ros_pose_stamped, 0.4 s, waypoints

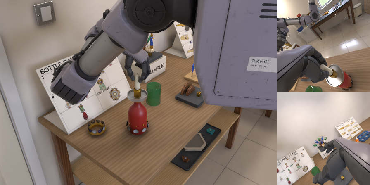R 583 10 358, -21 84 -50, 97 24 1, 85, tips 15 -3 124, 25 97 125, 5 97 125, -15 97 122, -38 96 106. L 383 313 260, 0 0 -100, 12 99 0, 15, tips 15 -31 124, 22 -60 125, 5 -61 125, -12 -43 56, -28 -40 51. Base. Camera -459 170 742, 83 14 -54, 16 -99 -1
right_pose: {position: {x: 0.5830, y: 0.0104, z: 0.3578}, orientation: {x: -0.532, y: -0.685, z: -0.308, w: 0.391}}
right_gripper: {position: 0.0853}
right_thumb: {thumb_x: 0.0153, thumb_y: -0.0031, thumb_z: 0.1241}
right_index: {index_x: 0.0251, index_y: 0.0969, index_z: 0.1255}
right_middle: {middle_x: 0.0050, middle_y: 0.0974, middle_z: 0.1252}
right_ring: {ring_x: -0.0153, ring_y: 0.0971, ring_z: 0.1218}
right_little: {little_x: -0.0383, little_y: 0.0957, little_z: 0.1064}
left_pose: {position: {x: 0.3825, y: 0.3126, z: 0.2599}, orientation: {x: -0.060, y: -0.998, z: 0.000, w: 0.001}}
left_gripper: {position: 0.0145}
left_thumb: {thumb_x: 0.0149, thumb_y: -0.0307, thumb_z: 0.1238}
left_index: {index_x: 0.0216, index_y: -0.0597, index_z: 0.1253}
left_middle: {middle_x: 0.0050, middle_y: -0.0607, middle_z: 0.1253}
left_ring: {ring_x: -0.0117, ring_y: -0.0426, ring_z: 0.0558}
left_little: {little_x: -0.0277, little_y: -0.0399, little_z: 0.0510}
base: {forward: 0.0000, left: 0.0000, turn_left: 0.000}

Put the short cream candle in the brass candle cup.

right_pose: {position: {x: 0.5829, y: 0.0104, z: 0.3568}, orientation: {x: -0.532, y: -0.685, z: -0.308, w: 0.391}}
right_gripper: {position: 0.0855}
right_thumb: {thumb_x: 0.0154, thumb_y: -0.0033, thumb_z: 0.1241}
right_index: {index_x: 0.0251, index_y: 0.0977, index_z: 0.1252}
right_middle: {middle_x: 0.0050, middle_y: 0.0972, middle_z: 0.1252}
right_ring: {ring_x: -0.0157, ring_y: 0.0971, ring_z: 0.1218}
right_little: {little_x: -0.0381, little_y: 0.0960, little_z: 0.1068}
left_pose: {position: {x: 0.3823, y: 0.3127, z: 0.2504}, orientation: {x: -0.060, y: -0.998, z: 0.005, w: -0.001}}
left_gripper: {position: 0.0009}
left_thumb: {thumb_x: 0.0158, thumb_y: -0.0415, thumb_z: 0.1208}
left_index: {index_x: 0.0216, index_y: -0.0542, index_z: 0.1235}
left_middle: {middle_x: 0.0050, middle_y: -0.0550, middle_z: 0.1231}
left_ring: {ring_x: -0.0115, ring_y: -0.0416, ring_z: 0.0562}
left_little: {little_x: -0.0275, little_y: -0.0399, little_z: 0.0510}
base: {forward: 0.0000, left: 0.0003, turn_left: -0.001}
